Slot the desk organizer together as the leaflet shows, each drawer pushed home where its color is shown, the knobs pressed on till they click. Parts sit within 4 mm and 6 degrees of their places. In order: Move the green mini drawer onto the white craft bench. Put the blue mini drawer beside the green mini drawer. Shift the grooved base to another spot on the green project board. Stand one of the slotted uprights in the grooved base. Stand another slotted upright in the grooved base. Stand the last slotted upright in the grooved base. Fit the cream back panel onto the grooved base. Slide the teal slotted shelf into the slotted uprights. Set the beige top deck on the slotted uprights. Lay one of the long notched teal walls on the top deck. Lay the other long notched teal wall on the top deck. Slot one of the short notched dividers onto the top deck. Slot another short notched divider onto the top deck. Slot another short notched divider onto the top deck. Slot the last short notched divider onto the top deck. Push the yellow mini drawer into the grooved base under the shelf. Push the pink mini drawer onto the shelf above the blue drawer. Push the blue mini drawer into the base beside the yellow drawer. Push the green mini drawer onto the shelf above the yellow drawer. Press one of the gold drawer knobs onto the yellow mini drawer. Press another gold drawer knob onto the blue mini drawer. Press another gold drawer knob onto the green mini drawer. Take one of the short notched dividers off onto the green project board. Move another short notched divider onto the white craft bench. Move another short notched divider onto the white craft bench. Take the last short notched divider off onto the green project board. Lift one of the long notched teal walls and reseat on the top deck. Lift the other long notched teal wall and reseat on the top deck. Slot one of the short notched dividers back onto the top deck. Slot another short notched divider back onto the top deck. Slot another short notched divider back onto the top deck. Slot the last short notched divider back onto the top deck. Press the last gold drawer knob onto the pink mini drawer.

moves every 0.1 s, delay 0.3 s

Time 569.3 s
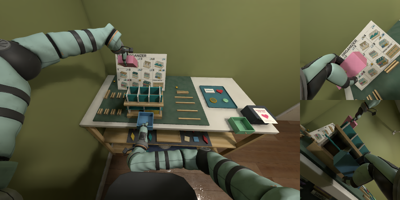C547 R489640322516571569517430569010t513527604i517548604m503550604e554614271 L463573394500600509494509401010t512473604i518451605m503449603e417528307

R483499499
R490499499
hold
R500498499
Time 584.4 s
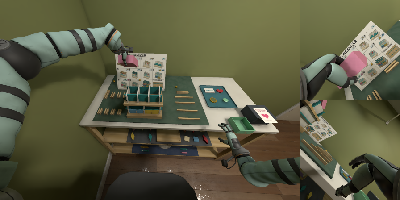C547 R601637311501569572501428569069t512499604i518580606m503580605e628557253 L463573394500600509494509401010t513473604i518451604m504450603e417528307

R545499496
R539501499
R533502502
R525503506
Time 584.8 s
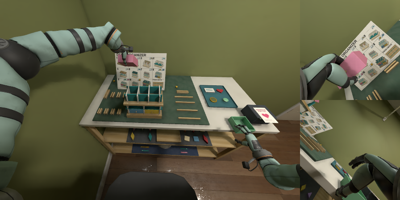C547 R623637308501569572502428569069t512499604i518580606m503580605e630553246 L463572394500600509494509401010t513473604i518451604m504450603e417528307

R519504508
R514505508
R510505506
R506503504
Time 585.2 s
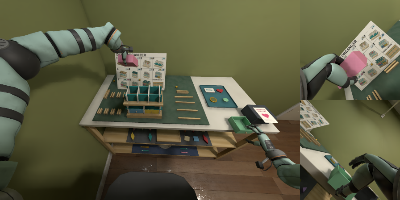C547 R639639309501569572502428569069t512499604i518580606m503580605e629556246 L463572394500600509494509401010t513473604i518451604m504450603e416528307

R503501503
R501499501
hold
hold
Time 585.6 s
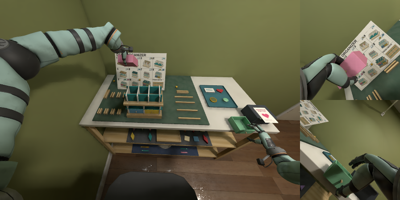C547 R644642312502569572502428569069t512499604i518580606m503580605e628560249 L463572394500600509494509401010t513473604i518451604m504450603e416528306

hold
hold
R498498499
R497498499
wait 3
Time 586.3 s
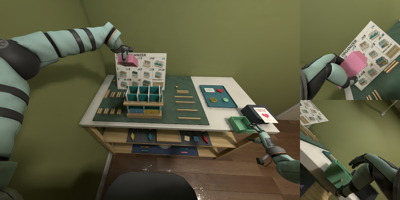C547 R644642312502569572502428569069t512499604i518580606m503580605e628560249 L463572394500600509494509401010t513473604i518451604m504450603e416528306

R500503505
R500508510499500500500
R500511513
R500511513
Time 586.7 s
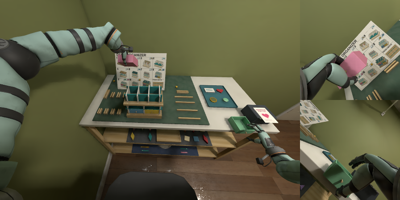C547 R644642313502569572502428569069t512499604i518580606m503580605e628560249 L463572394500600509494509401010t513473604i518451604m504450603e416528307

R500509511
R499506508t500503500i500499499m500497500
R499503503t500505500i500497499m500495500
R499502498t500507500i500494500m500492500
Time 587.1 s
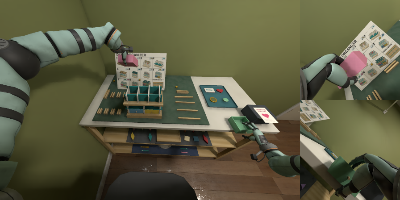C547 R645648318502570572502428570069t512499604i518580606m503580605e626566253 L463572394500600509494509401010t513473604i518451604m504450603e416528306

R499501496t500511500i500490500m500489500
R498500496t500512500i500487500m500488500
R499500496t500511500i500488500m500488500
R499500497t500510500i500488500m500494500
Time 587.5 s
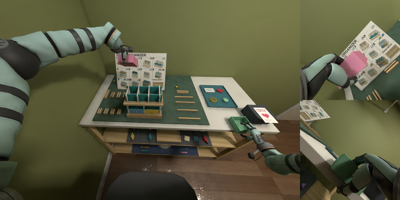C547 R645650320502570572502428570058t512504604i518575605m503573605e625569254 L463572394500600509494509401010t513473604i518451604m504450603e416528306

R499500497t500509500i500495500m500495500
R499500497t500503500i500495500m500495500
Rt500504500i500497500
Rt500503500i500497500m500499500
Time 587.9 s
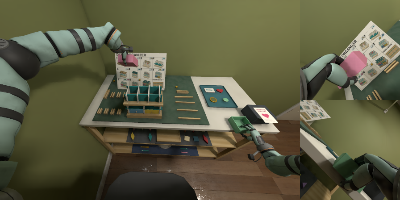C547 R645651319502570572502428570033t512516605i518562605m503561605e625570254 L463572394500600509494509401010t513473604i518451604m504450603e416528306

Rt500502500m500498500
Rm500499500
Rt501505498i500496499m500497499
R499497499t500502500i500498500m500498500
Rt500503500i500499500m500499500
Rt500507498i500497499m500499499
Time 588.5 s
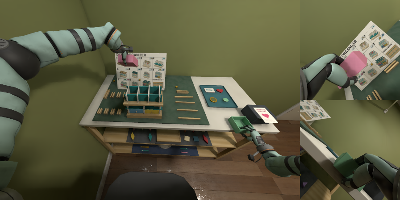C547 R645651318502570572502428570021t512522605i518556605m503556605e625571254 L463572394500600509494509401010t513473604i518451604m504450603e416528306

Rt501512497i500493498m500497499
Rt501511496
Rt501509497i500495498m500497499
Rt501509497i499496499m500497499
